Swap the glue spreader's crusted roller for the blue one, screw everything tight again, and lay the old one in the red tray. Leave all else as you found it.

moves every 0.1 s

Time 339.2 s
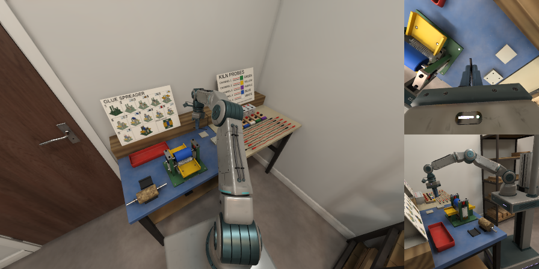C542 R491645428492598480528522593004e525571357

R476460457462523514500
R473467455459514519500
R473474457459508522500
R476480462463504521500
R484492473474502516500
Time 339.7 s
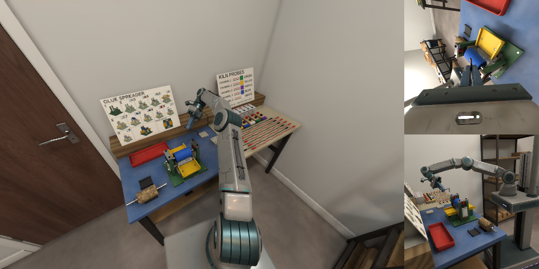C542 R478630406458557429527582550004e528585364

R491503485486501509500
R496505493494500504500
hold
hold
hold
hold
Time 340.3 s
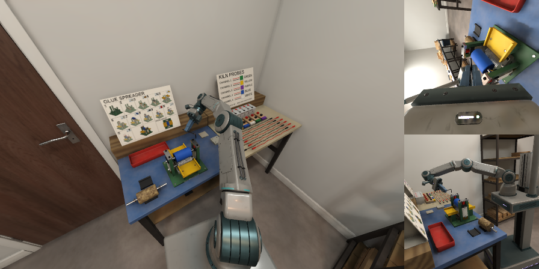C542 R477632404455549425522587543004e530588365

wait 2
R499501501
R497501501
R495501501
R494501501
R495502502499501500500
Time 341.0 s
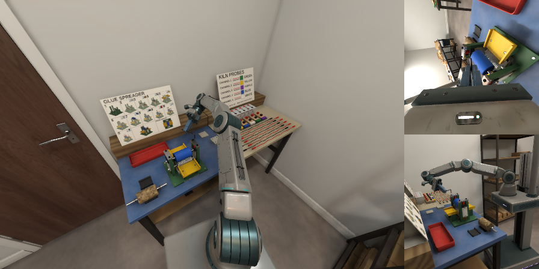C542 R475632404455549425522587543004e528590366

R495502502
R495502501
R495502499
R497503498
R498502498
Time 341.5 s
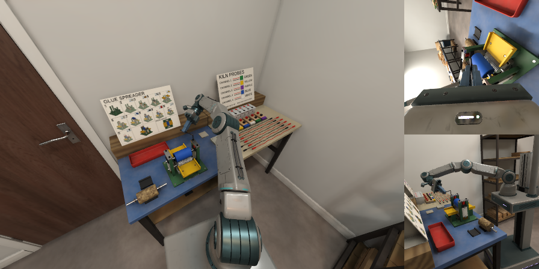C542 R473633404455548425523588542004e527591366

R499501498
R499501498
hold
R500501499
hold
R500500500
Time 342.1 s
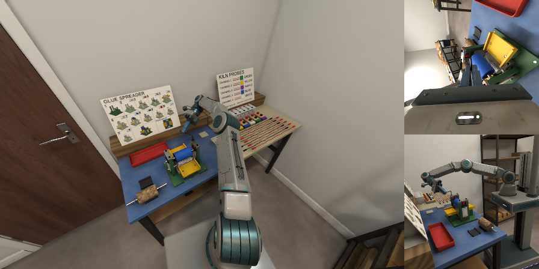C542 R472634404455548425523588542004e527590366

hold
hold
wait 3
R503500505500511500500
R507501510500521500500
R511501512501526501500
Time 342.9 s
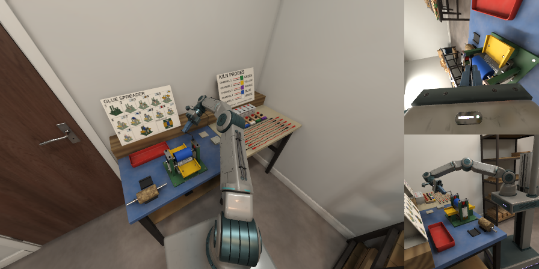C542 R474634406444548432529588538004e534586364

R510501512501527500500
R512501510500527500500
R513501509500526500500
R514501508500526499500
R513500506500524499500
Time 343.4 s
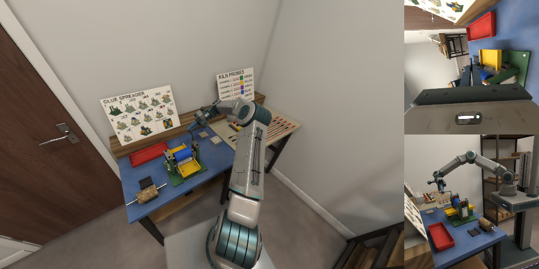C542 R479635411419548467543588520004e551571354

R509499503500516500500
hold
hold
hold
hold
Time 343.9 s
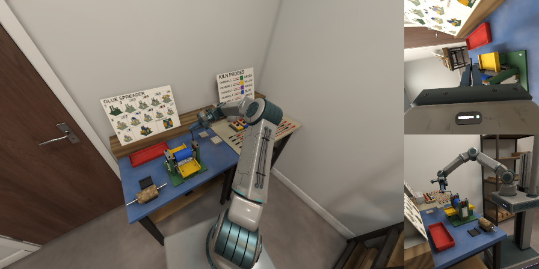C542 R481635412415548479546588514004e554566350

hold
R506500501500511500500
R512501503500523500500
R517500502500528500500
R517501501499527500500
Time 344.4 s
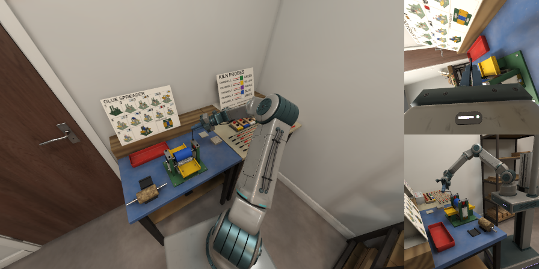C542 R486635414412547507547588500004e560559342

R518501499499527500500
R518501497499525499500
R513501497498516499500
R507501497
hold
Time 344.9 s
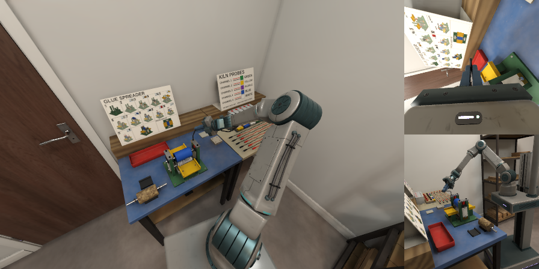C542 R490635413418547532545588486004e566552331

hold
R506501497499505500500
R509501497499509500500
R510500496499511500500
R510500496498510500500
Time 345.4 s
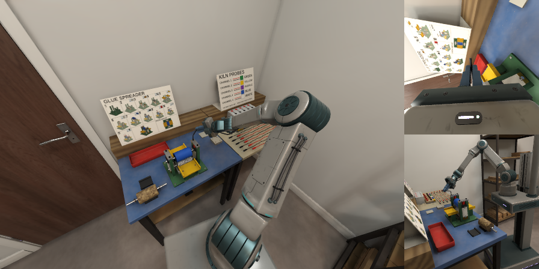C542 R492635413422547542543588481004e568551328

R508501497498506500500
R505501498
R502500499498496500500
R499500500498491500500
R498499501498491500500
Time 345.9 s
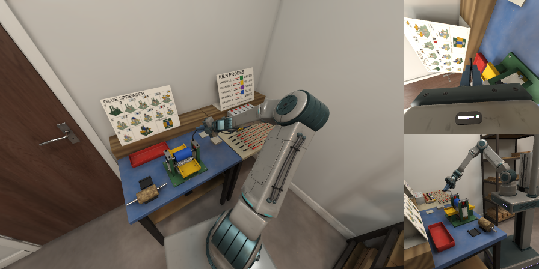C542 R492635413420547537544588481004e567551328

R498499501498493500500
R499498501499496500500
R499497501499496500500
R499497501
R497497501500497500500
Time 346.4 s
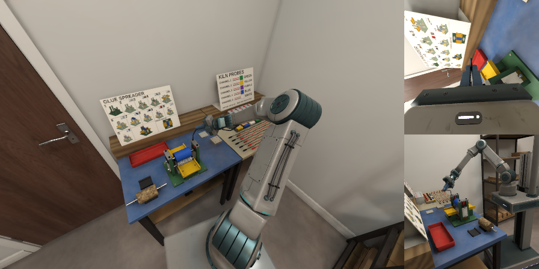C542 R491634413418548530545588483004e564551330

hold
hold
R501500500
hold
R500499500
R498494498500495500500
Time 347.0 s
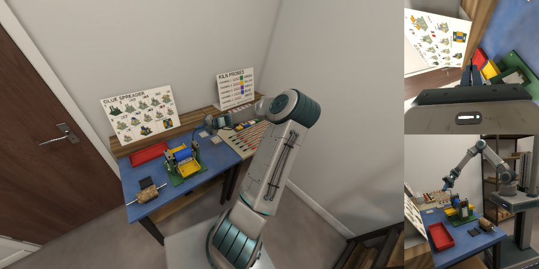C542 R491633413417548529545588484004e564551331

R494489496500488500500
R488491492500476500500
R483496487501464500500
R483500485501457500500
R484500483500454500500
